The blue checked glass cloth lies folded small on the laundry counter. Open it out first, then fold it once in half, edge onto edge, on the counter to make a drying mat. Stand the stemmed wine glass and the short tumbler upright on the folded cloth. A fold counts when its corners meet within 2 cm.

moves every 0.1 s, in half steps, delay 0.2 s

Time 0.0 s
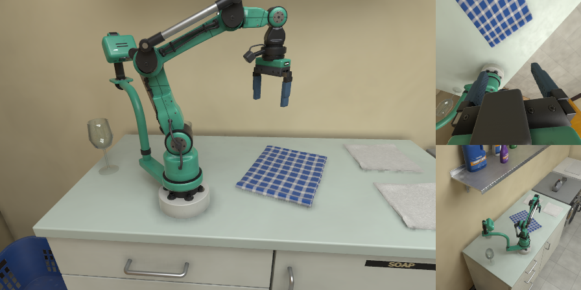C526 R529553402500600500563500423076

hold
R496504512501496498500
R488510528504488498495
R479518552508480496500
R471524572512472494497
R465528585515468494500
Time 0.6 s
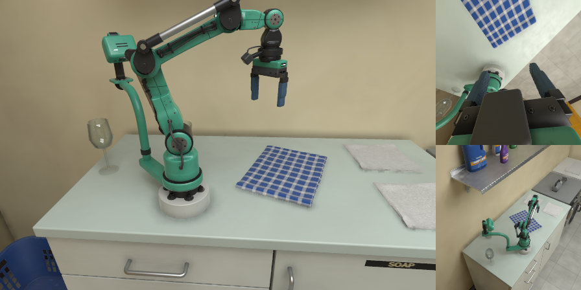C526 R526556410503600504571501430068

R462530590515466494497
R462530593515464494500
R462528590515464494497
R459530593516464492500
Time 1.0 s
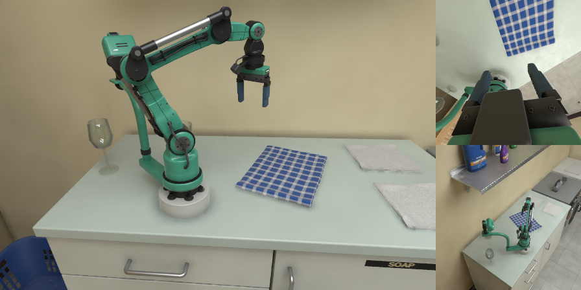C526 R519561427505599514585503447065

R459530590516466492497
R457530586515466494500
R454530581515466494497
R449532577515464494500
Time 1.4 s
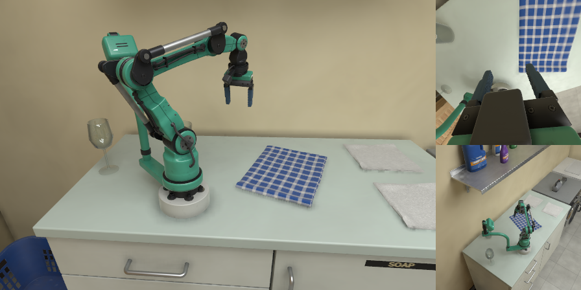C526 R511567446505597525596502471059

R444532570517464495496
R442532564517464501500
R437532560517464504497
R434532554516464505500
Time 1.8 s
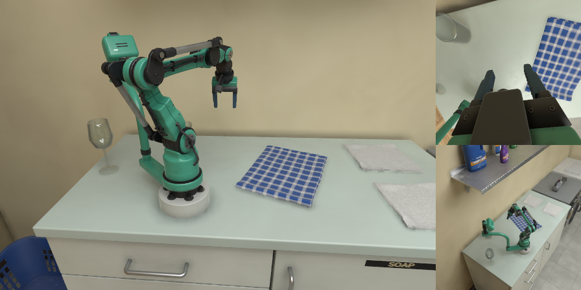C526 R500574461500593537600501497052

R431532548516466505497
R429532544516466505500
R426532541516466505497
R422534540518464507500
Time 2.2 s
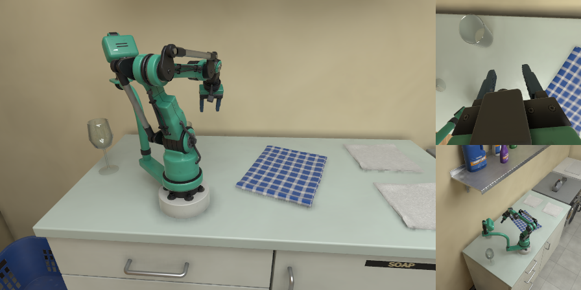C526 R484582473485587546597503525043

R422534540518464507496
R424532537516464505500
R427532537516466505500
R437528531515472504500
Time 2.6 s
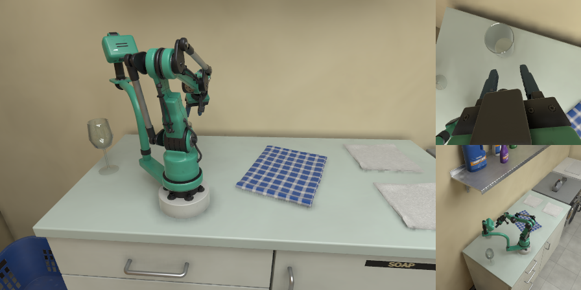C526 R468589481469581551587502549039

R453520524510478503500
R472512513506486502500
R489506507
R499502502
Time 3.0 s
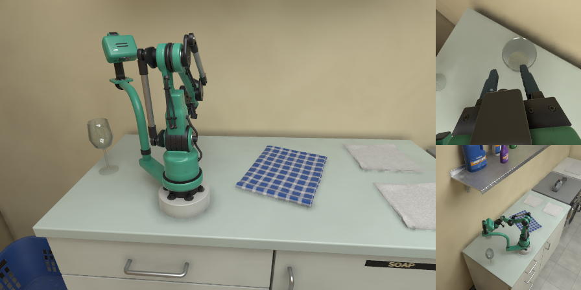C526 R459593486461577551580500560039

hold
hold
R492508507
R481522518
R473534524
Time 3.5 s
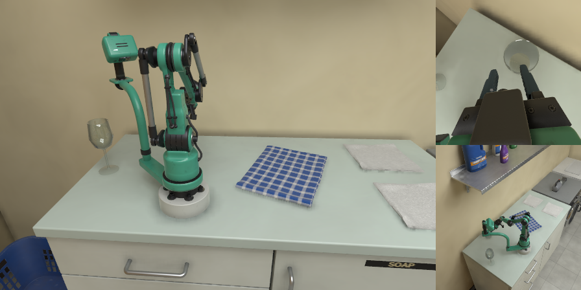C526 R459593486461577551580500560039

R470542525
R475544521
R485540516
R490538510
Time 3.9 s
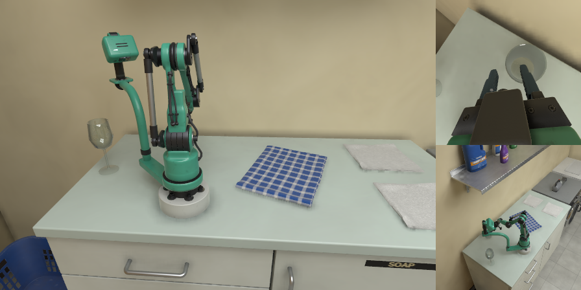C526 R453601491461576551580500561039

R494534508
R496526505
hold
hold
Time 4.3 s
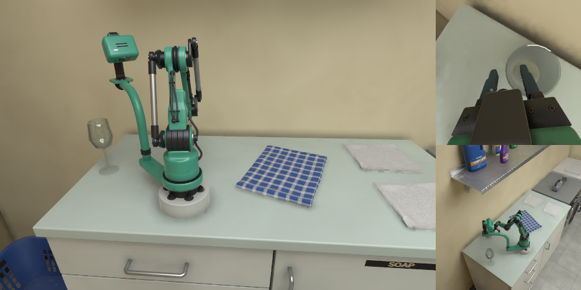C526 R452609493461576551580500560039

R500500500500500500461
hold
hold
hold
hold
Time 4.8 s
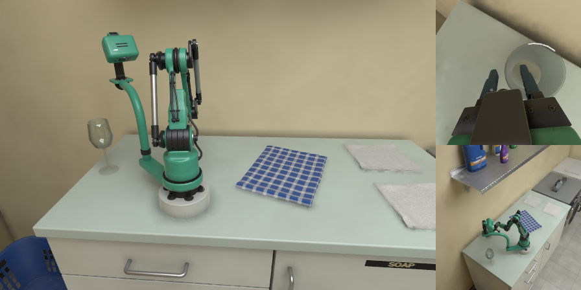C526 R451609493461576551580500560039

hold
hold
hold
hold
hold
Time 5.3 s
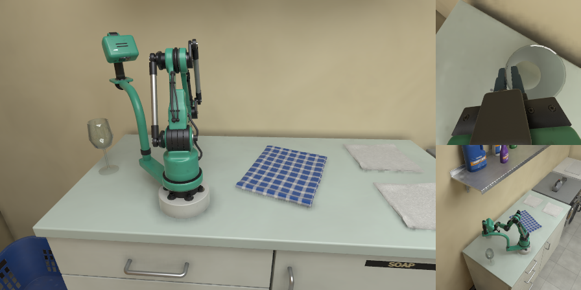C526 R451609493461577551580499561009

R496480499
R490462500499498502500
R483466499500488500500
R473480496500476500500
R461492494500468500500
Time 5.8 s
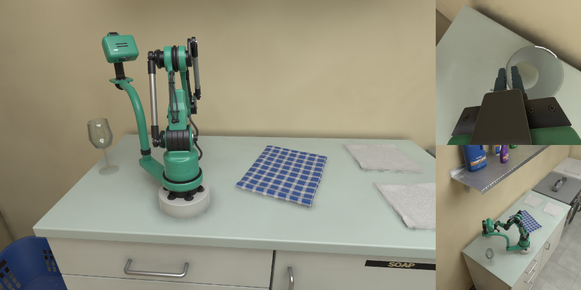C526 R449604493459577550578500563011

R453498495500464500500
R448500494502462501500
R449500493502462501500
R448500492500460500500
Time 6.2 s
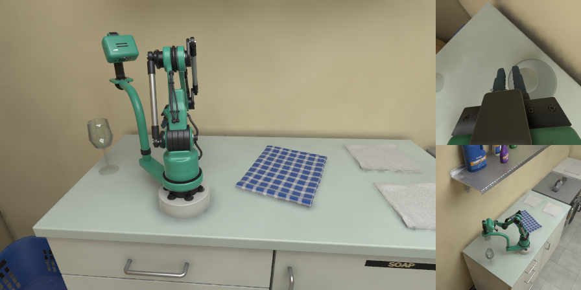C526 R439603492447577536557500582014

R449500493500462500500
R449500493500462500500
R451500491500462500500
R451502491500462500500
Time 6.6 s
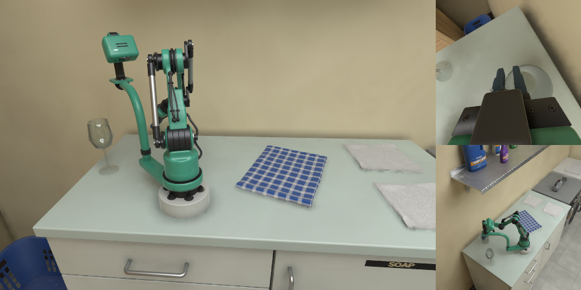C526 R429603491440577523535500594006

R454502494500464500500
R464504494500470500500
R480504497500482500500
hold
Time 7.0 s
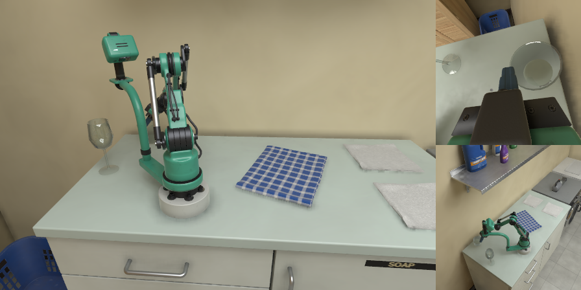C526 R420603490436577506509500600000

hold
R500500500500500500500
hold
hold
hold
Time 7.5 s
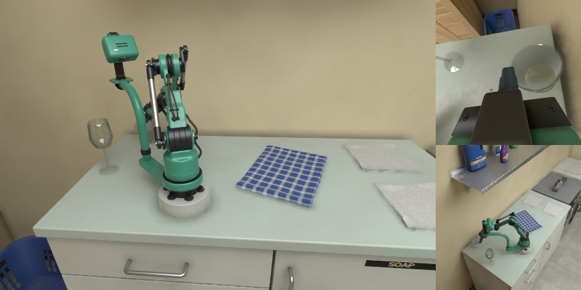C526 R419603489436577504506500600000

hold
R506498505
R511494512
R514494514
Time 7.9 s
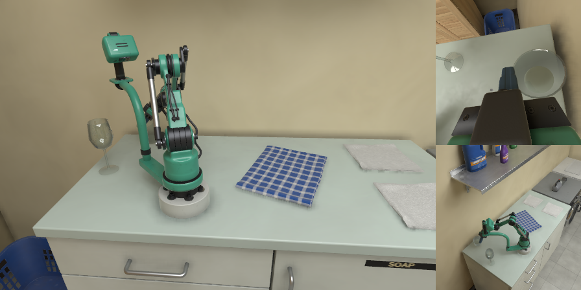C526 R419603489436577504507500600000

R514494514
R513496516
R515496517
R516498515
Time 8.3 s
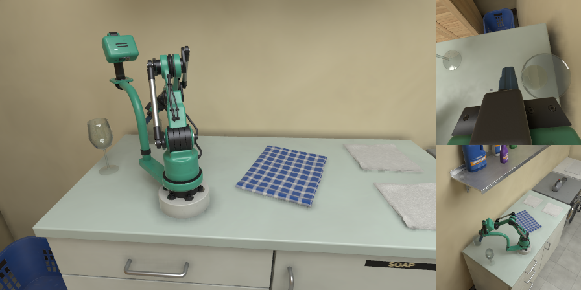C526 R422602493436577504507500600000

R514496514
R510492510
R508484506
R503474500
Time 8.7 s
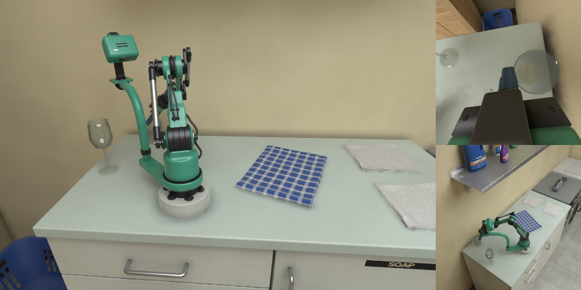C526 R425601496436577504507500600000

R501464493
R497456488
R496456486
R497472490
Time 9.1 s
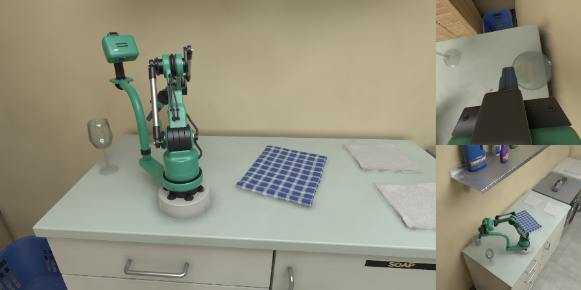C526 R426595495436577504507500600000

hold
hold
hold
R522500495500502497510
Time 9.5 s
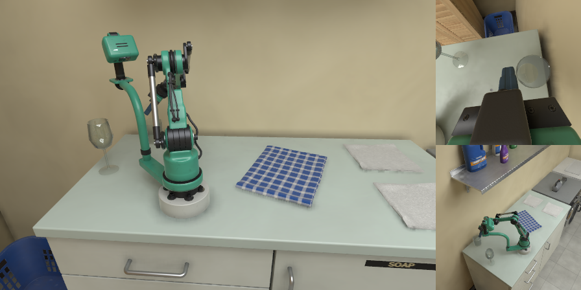C526 R425590493436577504507500600000

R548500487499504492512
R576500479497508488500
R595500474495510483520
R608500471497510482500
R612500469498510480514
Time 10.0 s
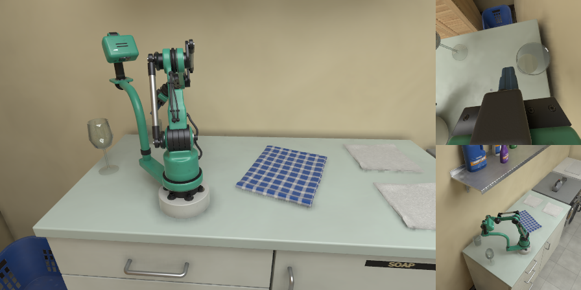C526 R437590490441581506511501599003

R612500469496510479500
R612500469496510479508
R613500467496510479500
R610500468495510481508
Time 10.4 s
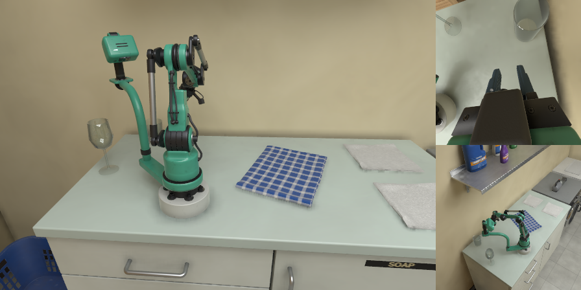C526 R463590482455589508520501598036

R611502466495510481500
R611504463498510480509
R611506460498510480500
R608508461495510481504
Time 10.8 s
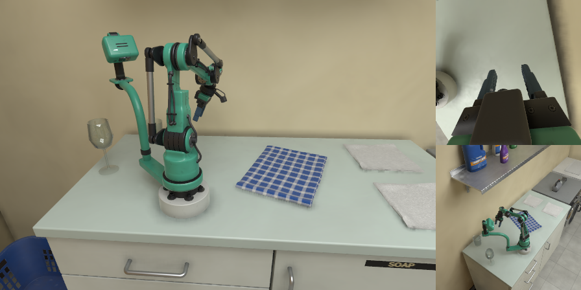C526 R486590474468594508527501596053

R609510456494510482500
R606512454495510483504
R604514450496510486500
R601516447494508488505
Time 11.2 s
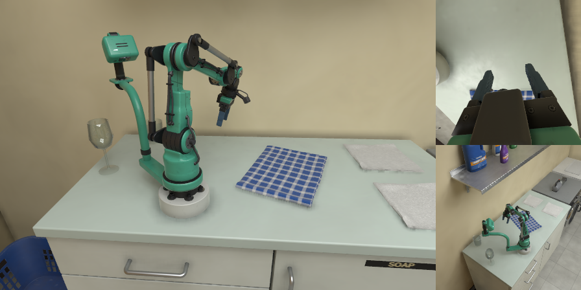C526 R506592466479597507533501594061

R600518445494508488500
R599520443496508486504
R599520440496510486500
R597520442494510488504
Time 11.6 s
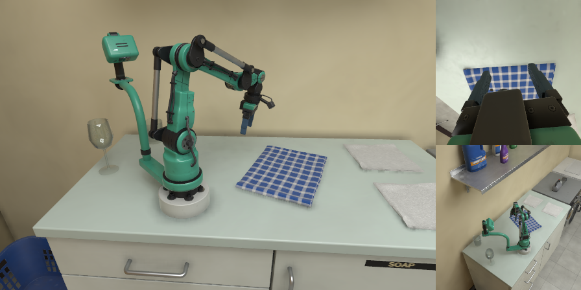C526 R526595454487599505539501592070

R596520444494508488500
R589520446494508488500
R572516455496506489500
R553512468498504493500
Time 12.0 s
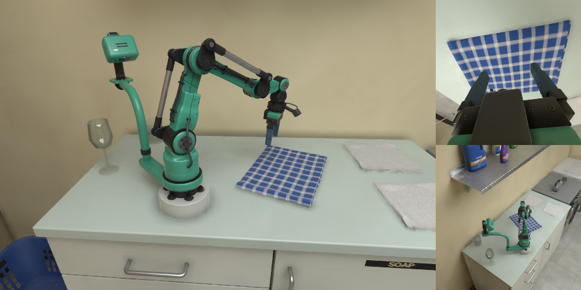C526 R546599441496600502545500589074

R528506484498502496500
hold
hold
hold
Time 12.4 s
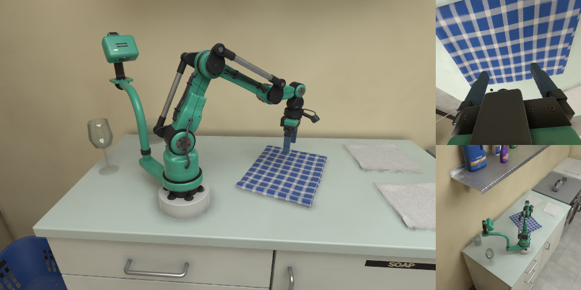C526 R555601435500600500548500588074

R500516503
R499536504
R499556504
R499568504
R498566506
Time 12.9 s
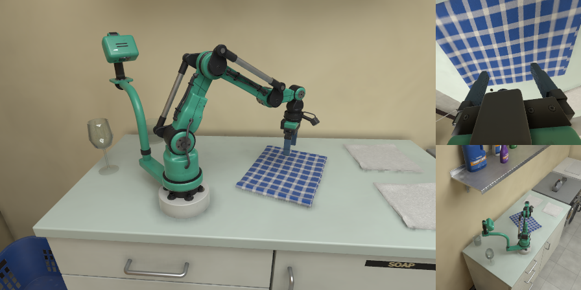C526 R555607436500600500548500588074

R498558503
R499548502
R500536500
R500524500
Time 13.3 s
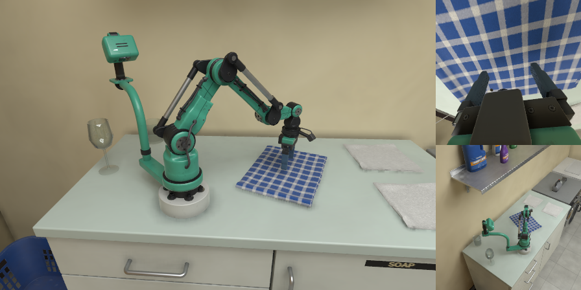C526 R555620437500600500548500588074

R500514500500502500500
R501506496500508500500
R502502491500516500500
R504502483500526500500
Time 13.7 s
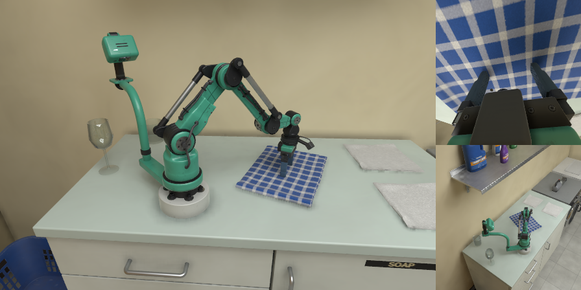C526 R555624436500600500550500587074

R503502477500534500500
R503502474500538500500
R503502474500538500500
R504502473500540500500
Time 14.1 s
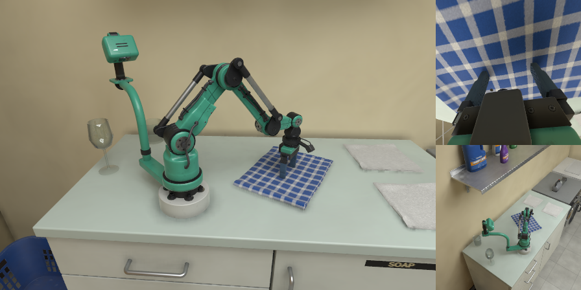C526 R555624433500600500565500576074

R506502474500540500500
R506502474500540500500
R504502473500540500500
R504502473500540500500
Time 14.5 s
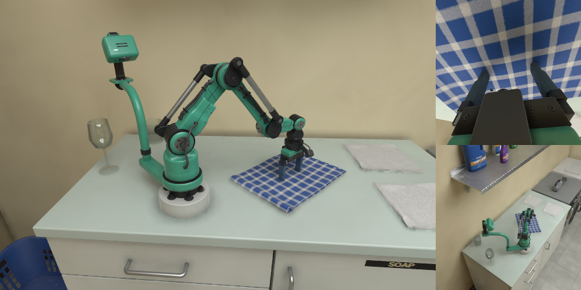C526 R556624428500600500583500555074

R504502473500540500500
R504502473498540499500
R504502473498540499500
R506502474500540500500
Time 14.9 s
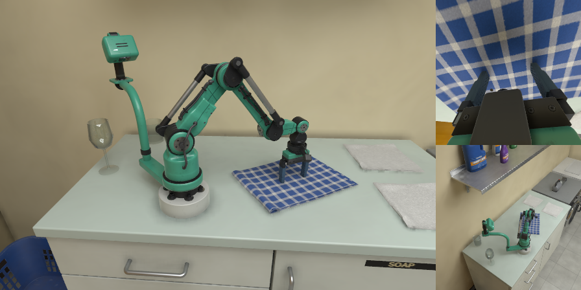C526 R557624422500600501596500529074

R506502474500540500500
R504502473500540500500
R504502473500540500500
R504502473500540500500
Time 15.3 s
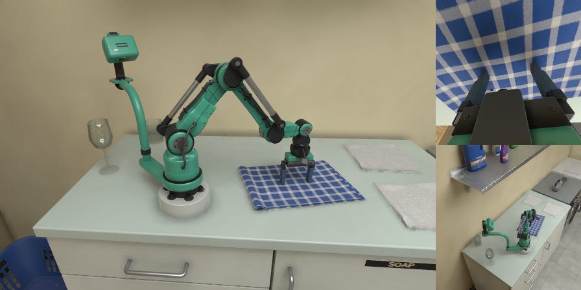C526 R557624417500600500600500501074

R504502473499538502500
R504502473499538502500
R506502474498540499500
R504502475498540499500
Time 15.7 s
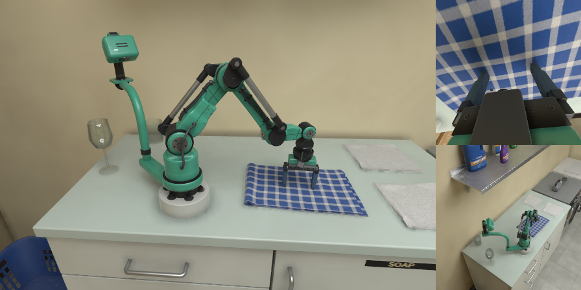C526 R558624411500600500596500474074

R504502475500538500500
R503502480500530500500
R502502484500520500500
R500502490500512500500
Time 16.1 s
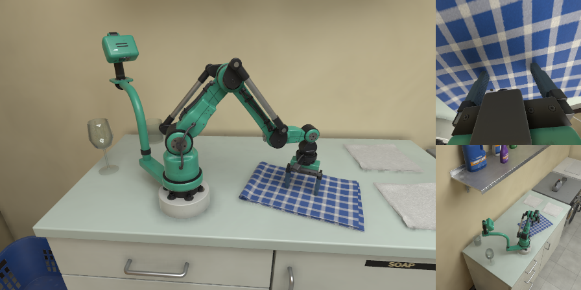C526 R559624406500600500585500447074

hold
hold
hold
R500482500
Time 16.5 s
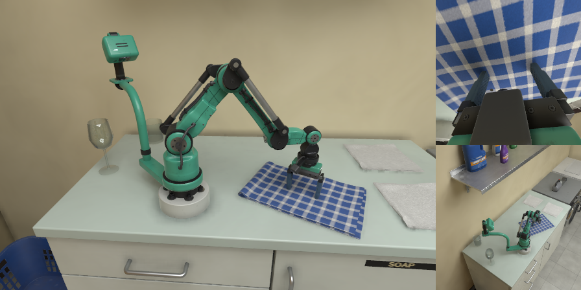C526 R559624405500600500582500443074

R502460497500500500497
R520444485
R539442470500500500490
R559454458
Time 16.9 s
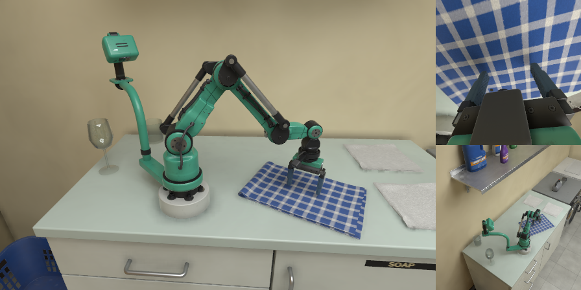C526 R562616403500600500582500443074

R572470448500502500484
R578480444
R574482446498500499496
R559486458
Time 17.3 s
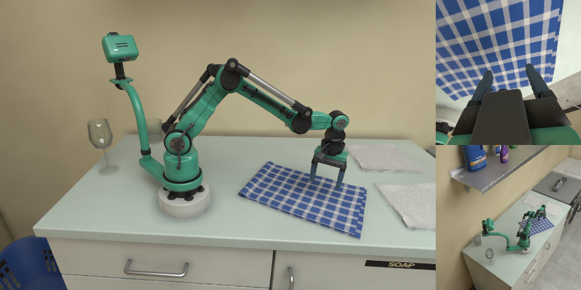C526 R574610393500600501582501442058

R542490470
R521496483
R507500495
hold
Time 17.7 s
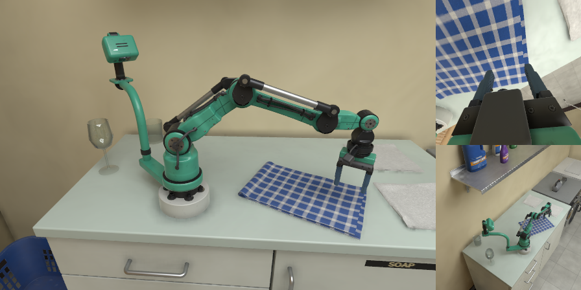C526 R583608386500600500582500442054

hold
R506516502
R513532503500498500497
R517548504500496500497
R519556502500496500500
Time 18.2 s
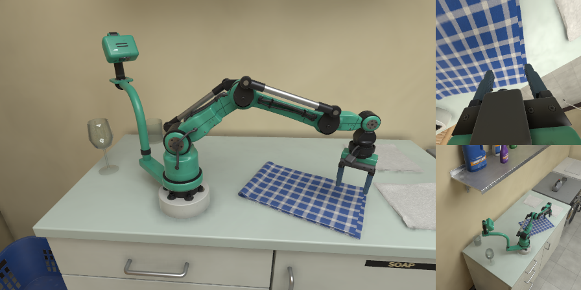C526 R584610386500600500582500443054

R513552503
R509544502500498500500
R504530501
R500518500
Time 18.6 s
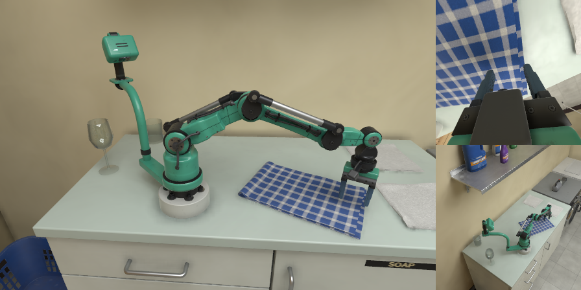C526 R587621387500600500583500445051

R500510500
hold
R500500500
hold
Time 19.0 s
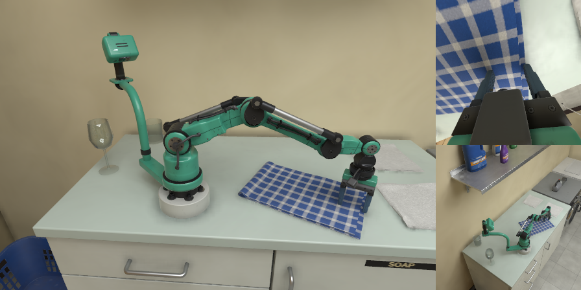C526 R588624387500600500584500445051

R500500500500500500492
hold
R497500500500500500483
R495500503
R495500503500500500490
R493500505
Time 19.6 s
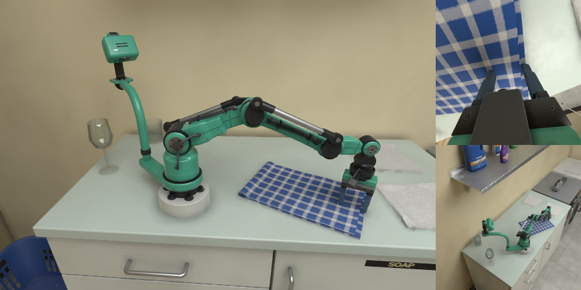C526 R587624387500600500584500445034

R491500505500500500490
R491500505
R491500505500500500491
R491500505
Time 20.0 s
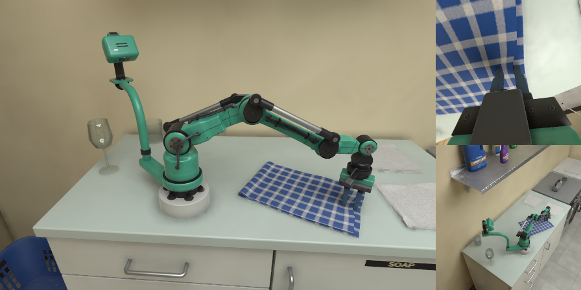C526 R586624388500600500584500445018

R491502505500500500495
R492502507500500500495
R492504507
R491506505
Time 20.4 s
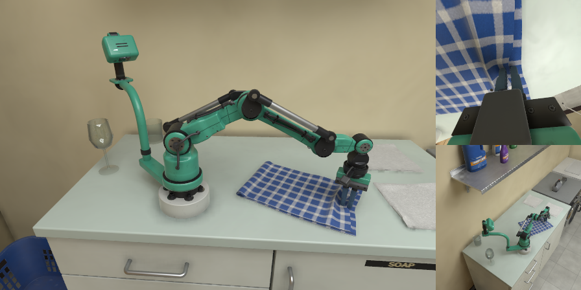C526 R584624389500600500583499445006

hold
R496506502
hold
R499506502
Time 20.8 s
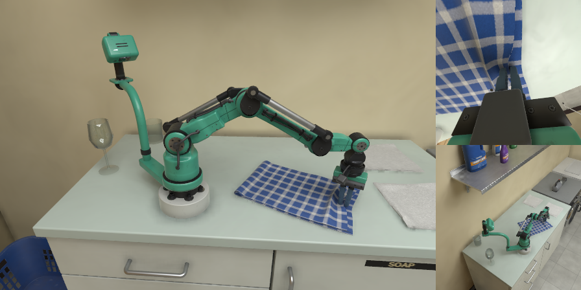C526 R583624390500600500583499445006

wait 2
R485488509
R469470519
R454448529
R443430536
